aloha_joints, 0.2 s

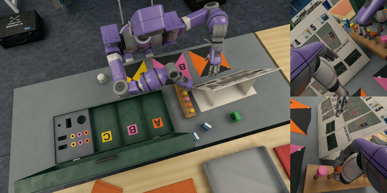R joints 121 5 -73 101 68 -75 32, 449 185 90, 0 1 -100, 47 89 0, 11, tips 16 33 124, 23 56 125, 6 62 126, -10 40 64. L joints 120 107 -57 132 99 -73 18, 380 359 152, 0 0 -100, -98 17 0, 96, tips 15 12 123, 21 -106 124, 4 -106 125, -13 -107 122. Torso joints 254. Base. Camera 815 -153 1022, -37 8 -93, 26 97 -2
[2.099, 1.873, -0.991, 2.302, 1.725, -1.274, 0.320, 1.00, 0.015, 0.012, 0.123, 0.021, -0.106, 0.124, 0.004, -0.106, 0.125, -0.013, -0.107, 0.122, 2.118, 0.091, -1.278, 1.768, 1.189, -1.312, 0.566, 0.12, 0.016, 0.033, 0.124, 0.023, 0.056, 0.125, 0.006, 0.062, 0.126, -0.010, 0.040, 0.064, 0.254, 0.000, 0.000, 0.000]

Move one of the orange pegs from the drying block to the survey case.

[2.099, 1.873, -0.991, 2.302, 1.725, -1.274, 0.320, 1.00, 0.015, 0.012, 0.123, 0.021, -0.106, 0.124, 0.004, -0.106, 0.125, -0.013, -0.107, 0.122, 2.139, 0.085, -1.257, 1.759, 1.212, -1.330, 0.561, 0.00, 0.017, 0.051, 0.118, 0.022, 0.048, 0.122, 0.005, 0.051, 0.121, -0.010, 0.040, 0.061, 0.254, 0.000, 0.000, 0.000]
